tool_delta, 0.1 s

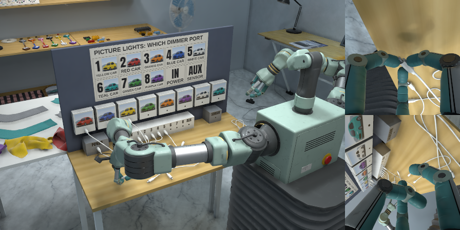R 389 713 1585, -61 79 8, 35 37 -86, 31, tips 0 28 102, 19 11 147, -18 10 146. L -194 881 1098, 0 100 -1, -68 1 73, 13, tips 0 16 132, 12 -6 131, -12 -6 132. Base. Camera 924, 0 47 88, 100 0 0

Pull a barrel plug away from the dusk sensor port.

R500500500500500500501t500500499i500500500m500500500 L503505523499500503487t500496498i498504498m501503499 B500500500
